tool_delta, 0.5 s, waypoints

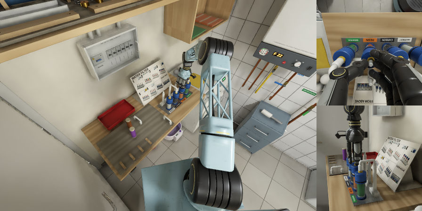R 229 856 925, 0 100 0, -73 0 -68, 10, tips 0 -13 176, 30 10 178, 0 20 178, -30 10 178. Camera 1045, 0 78 62, 100 0 0

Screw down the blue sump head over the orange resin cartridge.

R500498500500500500490t500523488i500488495m500486495r500488495
